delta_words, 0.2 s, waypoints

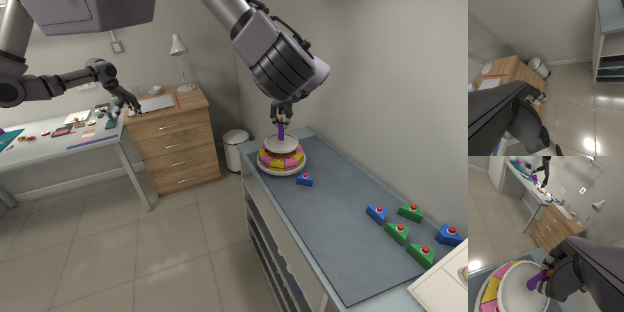R 134 410 746, 0 100 -1, -72 1 69, 15, tips 14 32 124, 22 63 125, 5 62 126, -11 40 62, -27 38 56. L -531 392 937, -19 94 -28, -48 -34 -81, 96, tips 15 12 123, 26 -105 124, 5 -106 125, -16 -106 122, -40 -102 103. Base. Camera 604, -6 58 81, 99 11 0

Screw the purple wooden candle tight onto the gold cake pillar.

R left 1 down 1 cw 28 close 15t502516495i499491497m500491496r500500497l500500499 L right 0 tipaway 0 B500500500
